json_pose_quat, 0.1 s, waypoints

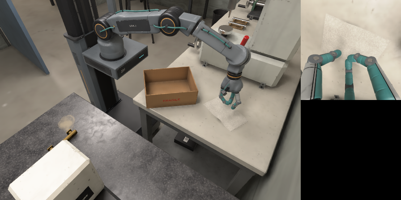R 771 74 50, 14 -8 -99, -83 54 -16, 17, tips 0 -36 147, 5 -4 140, -5 -4 140. Camera 866 -655 771, -43 53 -73, 80 60 -3
{"arm": {"position": [0.771, 0.074, 0.050], "rotation": [0.040, -0.474, 0.877, -0.070], "gripper": 0.017, "thumb": [0.000, -0.036, 0.147], "index": [0.005, -0.004, 0.140], "middle": [-0.005, -0.004, 0.140]}}

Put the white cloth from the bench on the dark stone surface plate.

{"arm": {"position": [0.775, 0.072, 0.048], "rotation": [0.056, -0.492, 0.864, -0.092], "gripper": 0.054, "thumb": [0.000, -0.038, 0.147], "index": [0.033, 0.016, 0.146], "middle": [-0.034, 0.017, 0.146]}}
